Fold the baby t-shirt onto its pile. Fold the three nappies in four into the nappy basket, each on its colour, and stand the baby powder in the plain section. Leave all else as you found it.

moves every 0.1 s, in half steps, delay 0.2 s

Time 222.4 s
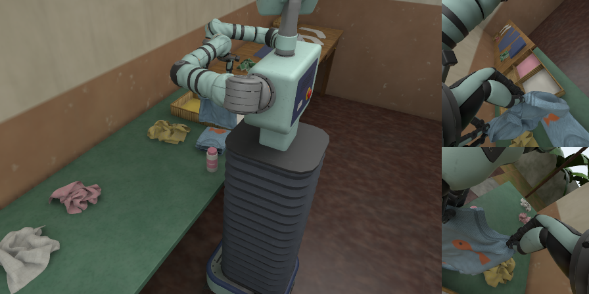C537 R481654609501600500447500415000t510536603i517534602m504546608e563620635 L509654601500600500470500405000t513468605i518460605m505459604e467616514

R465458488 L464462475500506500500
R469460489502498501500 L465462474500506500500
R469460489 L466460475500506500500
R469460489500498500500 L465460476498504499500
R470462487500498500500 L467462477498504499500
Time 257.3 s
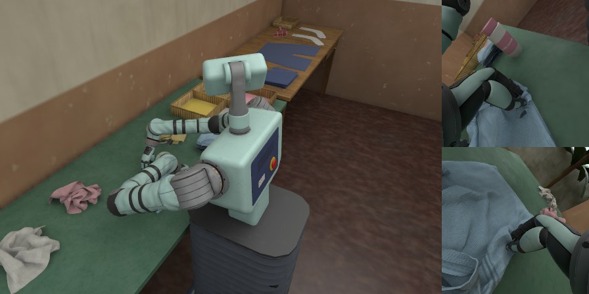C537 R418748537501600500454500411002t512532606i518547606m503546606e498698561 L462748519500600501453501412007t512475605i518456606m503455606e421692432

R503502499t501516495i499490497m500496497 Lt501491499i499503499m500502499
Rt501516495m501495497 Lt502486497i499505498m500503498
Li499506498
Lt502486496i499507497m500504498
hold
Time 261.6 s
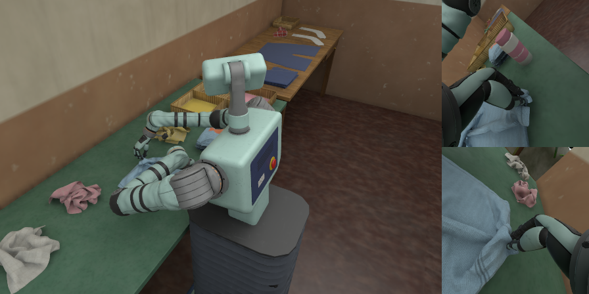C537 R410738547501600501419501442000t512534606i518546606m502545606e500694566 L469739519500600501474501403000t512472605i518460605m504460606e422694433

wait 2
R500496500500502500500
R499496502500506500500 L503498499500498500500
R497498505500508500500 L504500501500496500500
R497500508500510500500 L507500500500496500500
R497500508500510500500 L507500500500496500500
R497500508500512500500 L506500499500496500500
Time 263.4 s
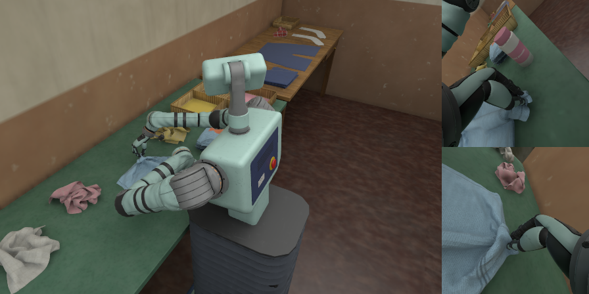C537 R406740553501600500407501463000t511534605i518546606m502545606e499694566 L472740520500600501482501402000t512472605i518460605m504460606e425697435

R495500507500512500500 L507500500500496500500
R495500507500510500500 L507498500502496501500
R495498507502510501500 L506498499502496501500
R495498507500512500500 L506500499500496500500
R495500507500512500500 L506500499500496500500
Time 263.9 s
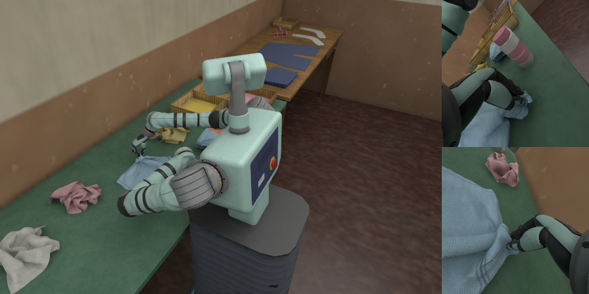C537 R404741556501600500404501472000t511534605i518546606m502545606e499694565 L473741521500600501486501401000t512472605i518460605m504460606e427699436

R497500508502510501500 L506500499500496500500
R497500508502510501500 L507500500500496500500
R495500507499510502500 L507498500
R497498505500508500500 L506498499500498500500
R498496503500506500500 L504500498
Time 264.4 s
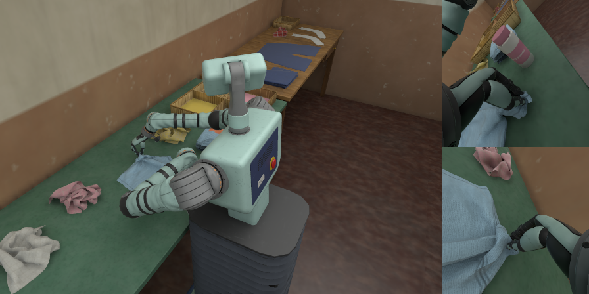C537 R403742559501600500402501482000t511534606i518546606m502545606e499694565 L474742521500600501490501401000t512472605i518460605m504460606e429700437

R499496502500504500500 L504498498500498500500
hold
hold
hold
hold
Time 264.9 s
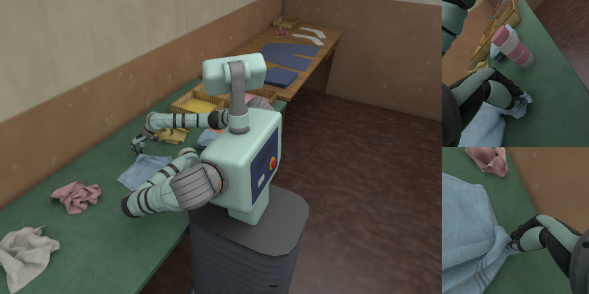C537 R402742560501600499401501487000t511534606i518546606m502546606e498694565 L475742522500600501491501400000t511472605i518460605m504460606e429701437

R506500495 L505502493500502500500
R513504492502502501500 L508506491500506500500
R517506490 L512508489500510500500
R521508487500502500500 L515510486500512500500
R522510486500504500500 L516512484500512500500
R522510486 L516512484500512500500
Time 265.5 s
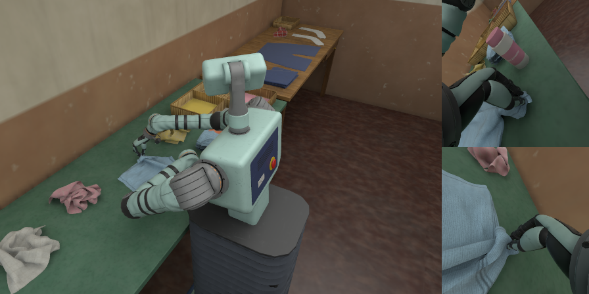C537 R405743558501600500401501488000t511534606i518546606m502546606e501696565 L477744520500600501486500401000t511472605i518460605m504460606e429701437

R517508490502502501500 L513508487501510498500
R512506493 L510504490
L505502493498502499500
R502498497 L502500497
hold
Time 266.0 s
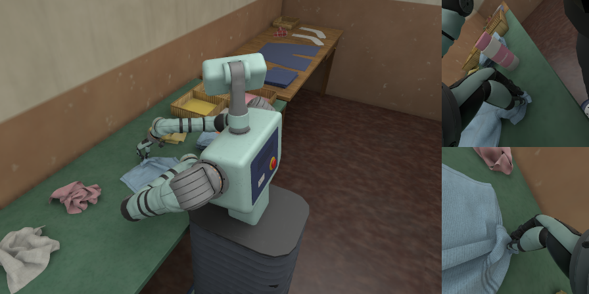C537 R409746556500600500400500491000t511534605i518546606m502546606e505699566 L480747517500600501478501402000t512472605i518460605m504460606e429702435

hold
Rt505533483i498479489 Lt505469486
Rt504522490i499487494m502495496 Lt503478491i498511494m500503496
Rt502499498i500506500m501508499 Lt502498498i500492500m499487501
Rt502484499i499512499m501513499 Lt501512500i500479501m499477501
Rt501481499i499518499m500517499 Lt501515500i499478500m500482500
Rt500480499i499516499 Lt500516501i499481500m500487499
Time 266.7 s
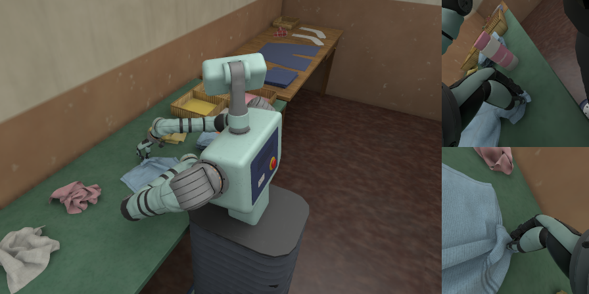C537 R409746556500600500400500490002t512533605i519547606m503549605e505699566 L480747517500600500478500402002t512470604i519456605m503454606e429702435

Rt500490500i500509500m500507500 Lt500507500i499492500
Rt500497500i500502500
Li500501500
Rm500499500
Rt500501500
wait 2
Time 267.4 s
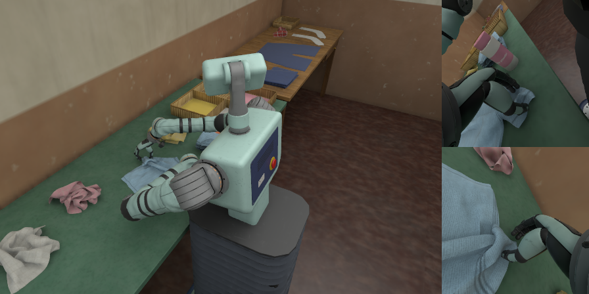C537 R409746556500600500400500491036t513515604i518563605m503563605e505699566 L480747517500600500478500402036t513485604i518437605m503437605e430702435

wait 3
R502486497 L502488497
R502476497 L501478496
R499466497498500499500 L501468496502502501500
R498458496 L503462495
R498456496 L503460495
R498460499 L503460495
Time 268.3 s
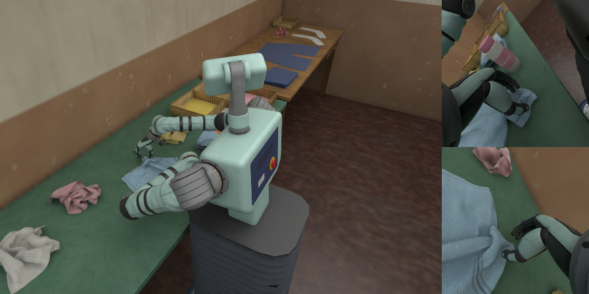C537 R409742556500600500400500491035t513515604i518563605m503563605e505698567 L480743517500600501477501403036t513485604i518437605m503437605e428700436

R499466497 L502468497
R499476497 L501478498
R501486498 L499488497
hold
hold
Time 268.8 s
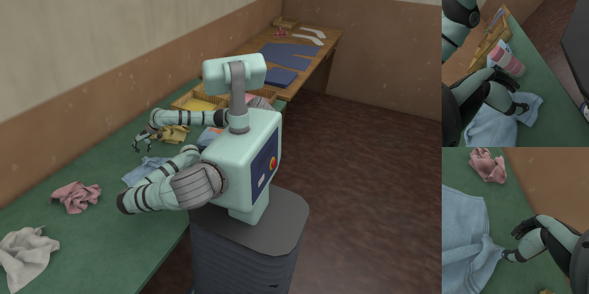C537 R409733556501600499400501491035t513515604i518563605m503563605e504694569 L481735516500600501477501403036t513485604i518437605m503437605e426697438

hold
R496498488500498500500t500502500i500499500 L488496489502496501500t500498500i500501500m500501500
R491498477500496500500t500510498i500494499m500497499 L470494480502490501500t501491499i500506499m500503499
R486498464500494500500t500502500i500499500m500499500 L453496470500484500500t500497500i500502500m500501500
R483500457500492500500t501510498i500494499m500496499 L441498462500482500500t501490498i500506499m500504499
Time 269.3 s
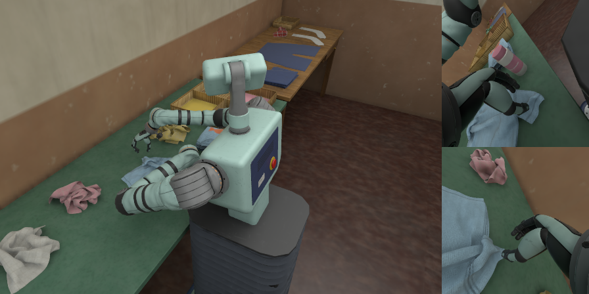C537 R408733554501600499401501490034t513516604i518563605m503563605e503694569 L479734515500600501479501402035t513484604i518437605m503437605e425696436

R483500454500492500500t500497501i500501501m500500501 L435496460500480500500t500502500i500498500m500500501
R484498453500492500500 L434496462499480502500
R484498455500492500500 L437498464499480502500t499505501i500497501
R483498457500494500500 L438500463500480500500
R483500454500494500500 L438500463500480500500
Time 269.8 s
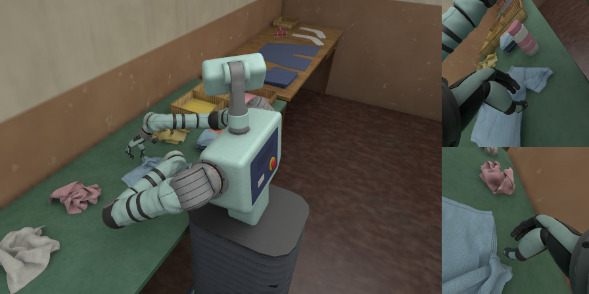C537 R403734543501600499402501482028t513520604i518560605m503561605e498695564 L462734505499600501497501400029t513480604i518439605m503439606e420695421

R483500454502492501500 L439498461499482502500
R484498455502492501500 L439496461499482502500
R484498455500492500500 L438496463500480500500
R484500455500492500500 L438498463500480500500
R484500455499492502500 L440498464499480502500
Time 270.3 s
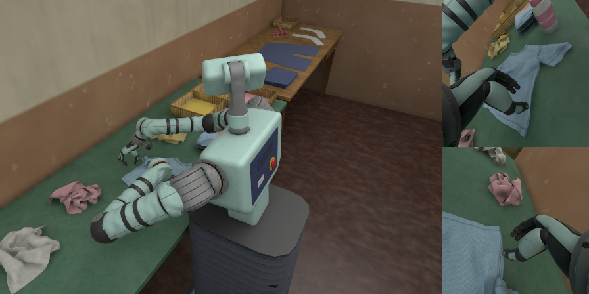C537 R398735531501600500403501476030t513518605i518560605m503561605e491695558 L444734495499600501515501401031t513482604i518439606m503439606e417692405

R490500464499494502500 L453500470499484502500
R495498475500496500500 L469498481500490500500
R499498487 L486498493
L497498498499498502500
hold
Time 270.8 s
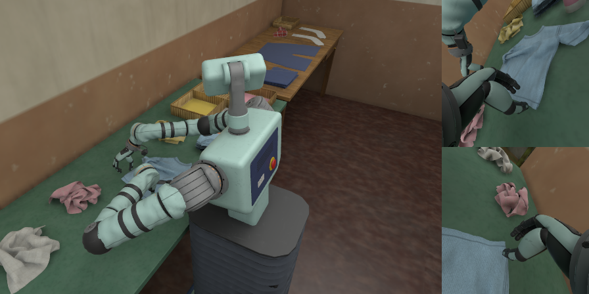C537 R395735522501600500405501470030t513518605i518560605m503561605e486694552 L431734487500600501529501404031t513482604i518439606m503439606e416688393

hold
hold
hold
L503498502
R503496502
hold
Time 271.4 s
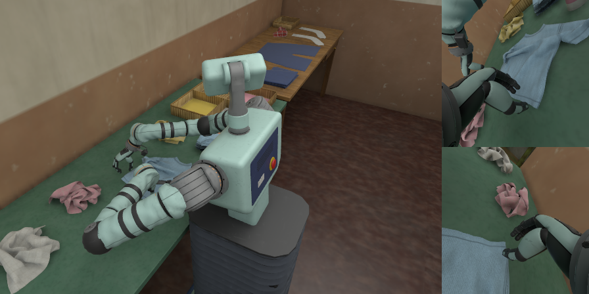C537 R395735521501600500405501470030t513518605i518560605m503561605e486694552 L431734487499600500529501404031t513482604i518439606m503439606e416688393

L503496499
hold
hold
R503504499 L501506503
R503514502 L498516503
R502522504 L497526505
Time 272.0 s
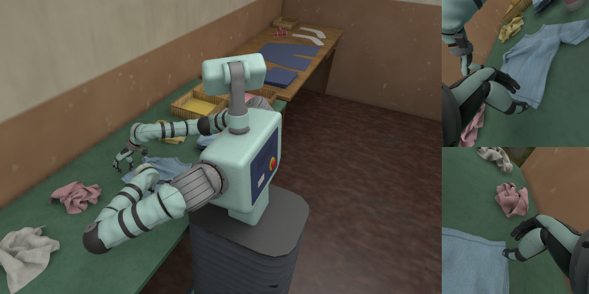C537 R395735522501600500405501470030t513518605i518560605m503561605e486694552 L431735487499600500529501404031t513482604i518439606m503439606e416688393

R501528503 L495532507501500498500
R499532504 L495534507
R501532506501500503500 L495534507
R501524506 L497528505
R501516503 L499518504
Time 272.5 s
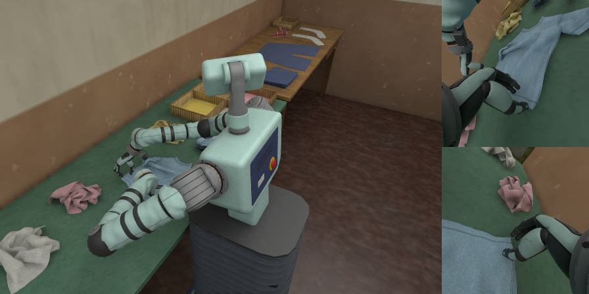C537 R394744523501600500405501470030t513518605i518560605m503561605e487697550 L429743489500600500529501404031t513482604i518439606m503439606e418692394

L501506503
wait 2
L503498499
R503498499
R503500499
R503500499 L503500499
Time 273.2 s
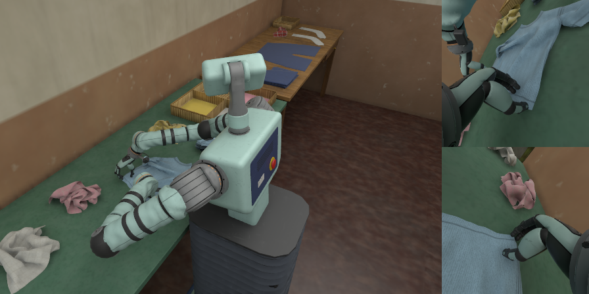C537 R394747523500600500405500470030t513518605i518560605m503561605e487698549 L429747490500600501529501404031t513482604i518439606m503439606e420694395

R503502499 L503502499
R503502499 L502502501
R501502498 L502502501
R501502498 L501502498
R503500499 L501502498
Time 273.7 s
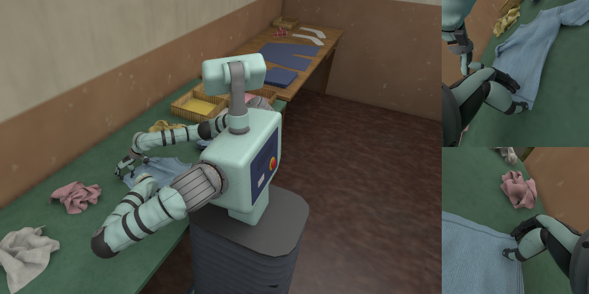C537 R394748523500600500405500470030t513518605i518560605m503561605e487698549 L429748490500600501529501404031t513482604i518439606m503439606e420695395

R503502499 L503502499
R502502501 L503502499m500500499
R502504501t500499500
Ri500501500
Li500500499
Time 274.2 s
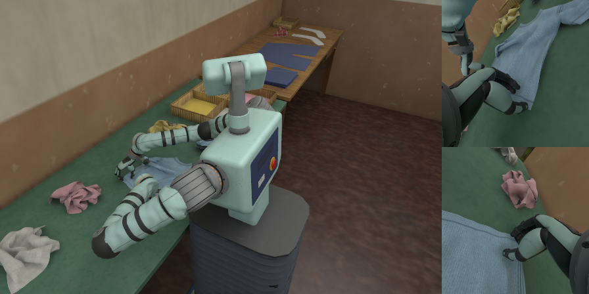C537 R394749523500600500405500470030t513518604i518560605m503561605e487698548 L429749490499600501529501404031t512482604i518439606m503439606e420695395

R502502501 L500502500
Lt501501500
Lm501501501
hold
Rt500502500i500498500m500497500 Lt500498501i500501501m500502501
Rt500504500i500495500m500495500 Lt500496500i500503500m500505500
L503502499
Rt500505500i500495500m500495500 Lt500494500i500505500m500505500
Ri500495500m500495500 Lm500505500
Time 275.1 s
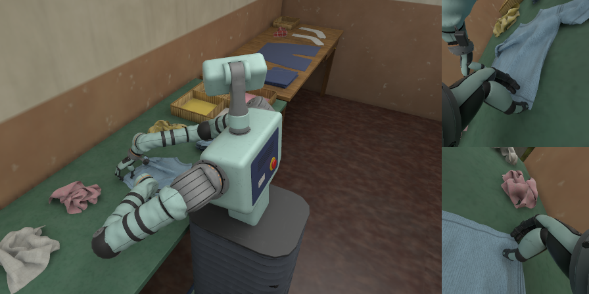C537 R394749523500600500405500470028t513518604i518559605m503559605e487698548 L429749490500600501529501404029t513482605i518440605m504441605e420695395

Rt500505500i500495500m500495500 Lt500495500m500505500
Rt500505500i500495500m500495500 Lt500495500i500504500m500505500
Rt500505500i500495500m500494500 Lt500494500i500505500m500505500
Rt500505500i500495500m500494500 Lm500505500
R502502501t500506500i500494500m500494500 L500502500t501494500i500505500m500505500
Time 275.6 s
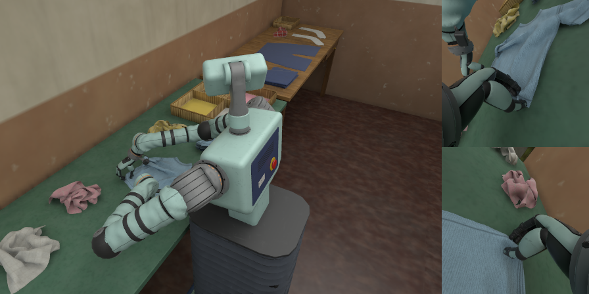C537 R394749523500600500405500470017t512522605i518552605m503552605e487698548 L429749490500600501529501404018t512477605i518445605m504448605e420695395

Rt500506500i500494500m500494500 Lt501493500i500505500m500505500
Rt500507500i500494500m500494500 Li500505500m500505500
Rt500507500i500494499m500494500 Lt500493500i500505500m500506500
R502502501t500505499m500495499 Lt500492499i500506500m500506499
R502502501t501509497i500494498 Lt500492499i500506500m500506499
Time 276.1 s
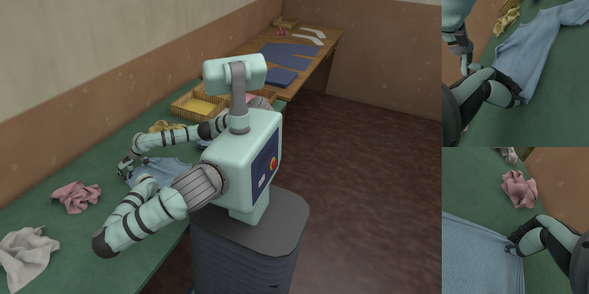C537 R394749523500600500405500470005t513527605i518545606m503544606e487698548 L429749490500600501529501404005t512470605i518451606m504454606e420695395

Rt501514496i499491497m501495498 L501502498t500495499i500507499m500506499
Rt501516495i499491496m501495497 Lt500494498m500502499
Lt501489497i499506498m500504498
Lt501484495i499508497m500505497
Lt501482495i499509496
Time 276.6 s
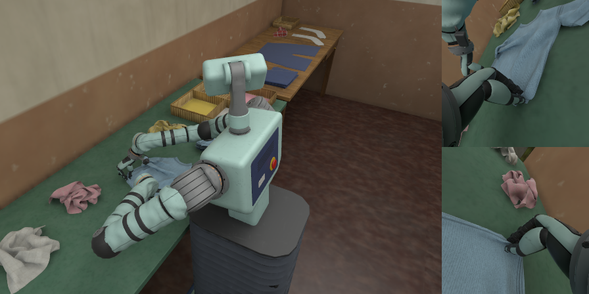C537 R394749523500600500405500470001t513527605i518542605m503541606e487698548 L429748490500600501529501404000t512469606i518456606m503457607e420695395

hold
R503500499t501518494i498490496m501494497 Lt502481494i499511496m501507497
R502494497500498500500t503527489i497484492m501491495 L505496496t503472488i498517493m501510495
R503486492500496500500t504534484i496479489m501488493 L510490492500498500500t504466482i497521489m502512493
R503478485500494500500 L515484489500494500500t504466483i497521489m502512493
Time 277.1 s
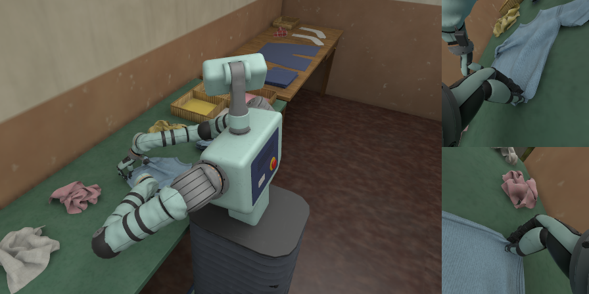C537 R394749523500600500405500470001t513528605i519542605m504542606e487698548 L429748490500600501529501404000t512466606i519456606m503457606e420695395

R505476479500492500500 L520480485498494499500t505465483i498522489
R505484475500492500500 L522484481500494500500t505466483
R505490472500494500500 L521492480500494500500
R503494468500494500500 L518496481500492500500i497523488m503512493
R501496467500494500500 L519498479500492500500
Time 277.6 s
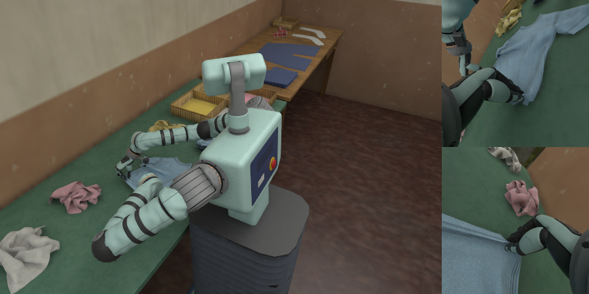C537 R395745518501600500407501464000t513529605i518541605m504542606e486698548 L433745486500600501534501406000t512465606i518457606m502459606e421695392

R502498465500494500500 L517496478500494500500
R500498464500494500500 L515496479498494499500
R499496466499494502500 L514498480498492499500
R495496468499494502500 L511498481500492500500
R494498469500494500500 L507498478499494502500
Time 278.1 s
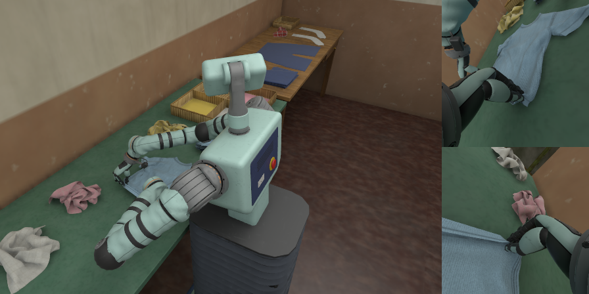C537 R395745508501600500409501459000t513529605i518541605m504542606e484698545 L437745480500600501540500408000t512465606i519457606m503458606e424697387

R493498468 L504498476499496502500
R493500471500496500500 L503498475500496500500
R494500469500494500500 L500498476500494500500
R493500471500494500500 L500500476500494500500
R492500473 L500500476500496500500
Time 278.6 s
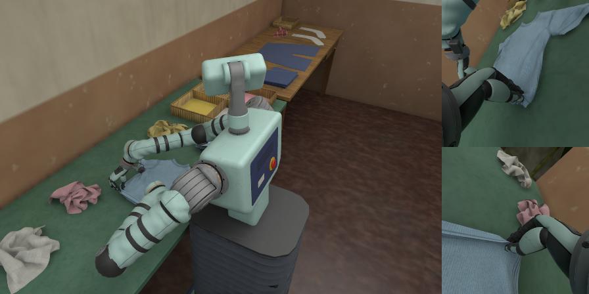C537 R392745500501600500411501455000t513529605i518541605m504542606e481697539 L438745474500600501545501411000t512465606i519457606m503458606e427698382

R493498478499496502500 L499502480498496499500
R494498484 L499502487
hold
R501496498
hold
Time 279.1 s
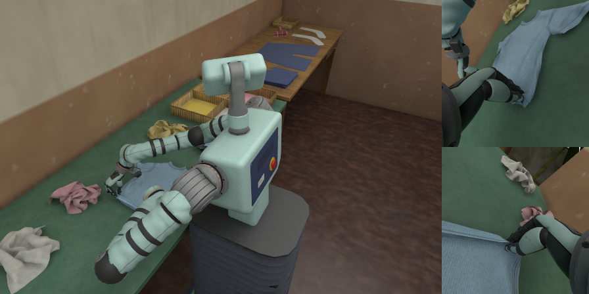C537 R390746493501600499413501451000t513529606i518541605m504542606e478696533 L437746469500600500548500412000t512465606i519457606m503458606e428696376

hold
R502504501502498501500 L504504498
R500510500 L503510495502500501500
R500506500
L504502498
R502498501
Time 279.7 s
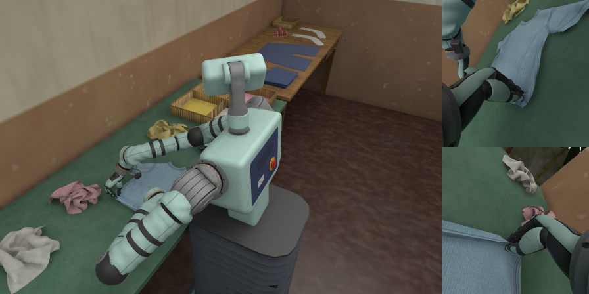C537 R390748493501600500413501451000t513529606i518541605m504542606e477696532 L437747468500600501548501412000t512465606i519457606m503458606e429696375

hold
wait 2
Rt502524490i498488494m500496496
Rt500504497i499506500m499511500
Rt499490499i500518500m500517499
Rt500487499i500519500
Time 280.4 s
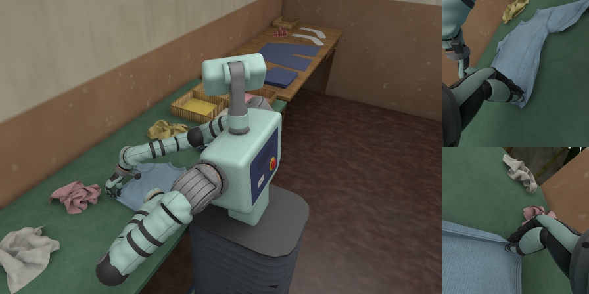C537 R390748493501600500413501451001t513529605i518542605m504542606e477696532 L437747468500600501548501412000t512465606i519457606m503458606e429696375

Rt499485500i500517500m500513500
Rt500493500i500508500m500507500 L502496501
Rt500498500i500502500m500503500
hold
hold
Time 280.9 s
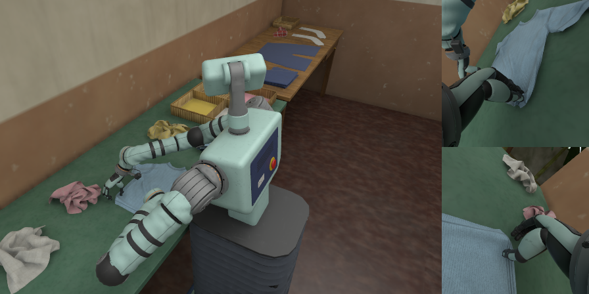C537 R390748493501600500413501451033t513516604i517562605m504561605e477696532 L437747468500600501548501412000t512465606i519457606m503459606e429697375

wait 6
R504474501
R506452502
R512450503
R519456504498498499500
R534464511498496499500
R548470518500494500500
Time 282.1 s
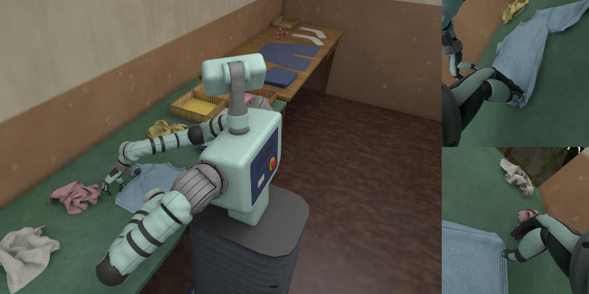C537 R391741493500600500413500451032t513517604i517562605m504561605e477695535 L437747468500600501548501412000t512465606i519457606m503459606e429696375

R567476526500494500500
R578480531501494498500
R584486536499494497500
R589490537499494497500
R588490534499494497500
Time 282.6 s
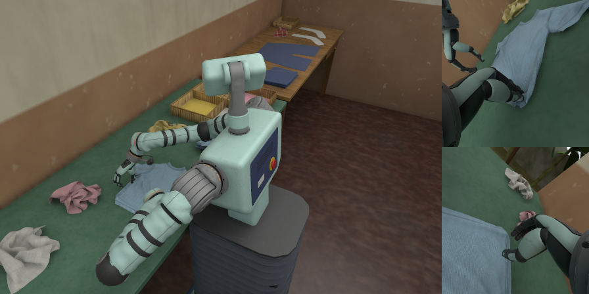C537 R405733499500600501415500447032t513517604i517562605m504561605e487698548 L437747468500600501548501412000t512465606i519457606m503459606e429696375

R586492530499494497500
R582494522498492499500
R578496517498492499500
R576498513499492497500
R578500510499492497500
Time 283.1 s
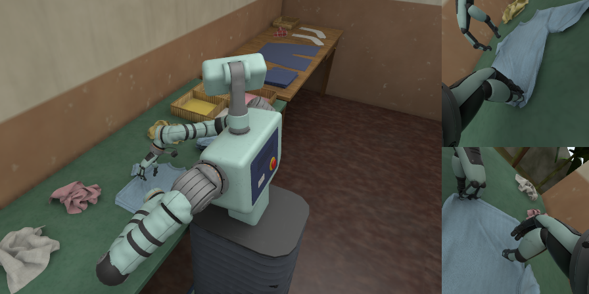C537 R427731507500600500419500442032t513517604i517562605m504561605e505702563 L437747468500600501548501412000t512465606i519457606m503459606e429696375

R578502507501492498500
R578502507501494498500
R577504504499494497500
R579506501498492499500
R580506499498492499500
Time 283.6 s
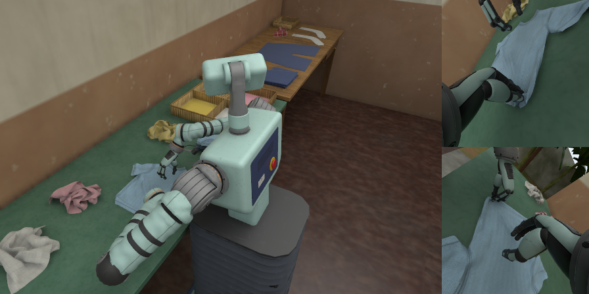C537 R448732510500600501423500437032t513517604i517562605m504561605e521701571 L437747468500600501548501412000t512465606i519457606m503459606e429696375

R577506497499492497500
R563506497501494498500e550500505
R544504496500496500500e536502500
R521502497e517500500
hold
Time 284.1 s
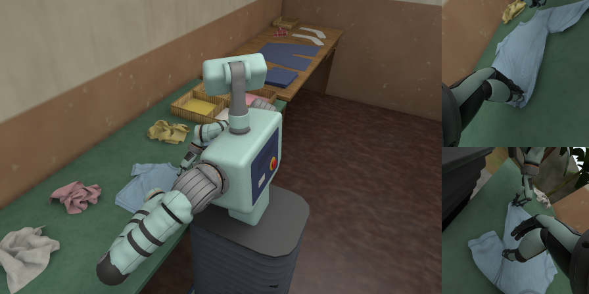C537 R468734510500600500427501432032t513517604i517562605m504561605e538701575 L437747468500600501548501412000t512464605i519457606m503459606e429697375

hold
hold
R504508501
R509518501
R511528498
